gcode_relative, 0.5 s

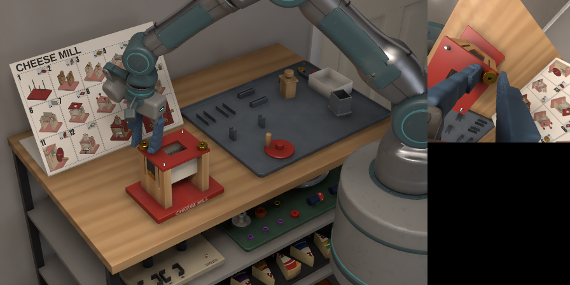R 487 442 154, 9 4 -99, 90 43 10, 34. Base. Camera -759 1073 1165, 67 -46 -59, -56 -83 1

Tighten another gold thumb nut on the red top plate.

G91 G1 X-9.5 Y6.3 Z-0.3 A0.2 B-0.2 C41.3 S34.3
